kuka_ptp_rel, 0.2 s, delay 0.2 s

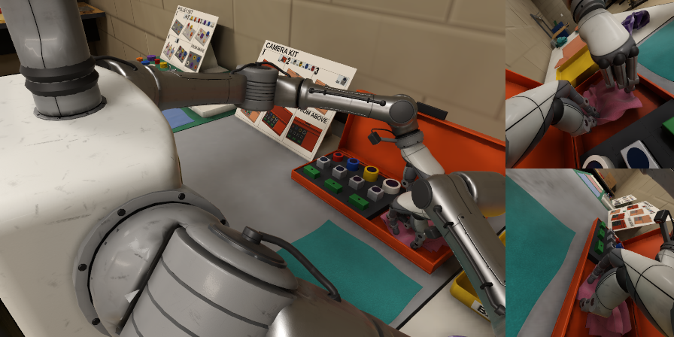R joints 47 44 -49 109 71 -63 -26, 623 -94 22, 18 -2 -98, 9 100 0, 19, tips 15 26 134, 16 75 135, 6 47 80, -11 44 72. L joints 74 25 -67 67 99 -57 -39, 725 -39 34, 0 0 -100, -6 100 0, 0, tips 18 -48 133, 29 -59 137, 5 -38 127, -11 -47 60. Torso joints 622. Base. Camera 32 -382 585, 45 70 -56, 84 -54 0

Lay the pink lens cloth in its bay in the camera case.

R: GRIP(9.4)
R: SET_thumb({thumb_x -0.9, thumb_y -1.3, thumb_z -0.2})
R: SET_index({index_x 0.1, index_y 1.3, index_z -0.1})
R: SET_middle({middle_x 0.0, middle_y 0.0, middle_z -1.8})
R: SET_ring({ring_x 0.0, ring_y 0.1, ring_z -1.3})
L: PTP_REL {A1 0.01, A2 0.02, A3 -0.01, A4 0.06, A5 -0.02, A6 0.01, A7 0.05}
L: GRIP(0.5)
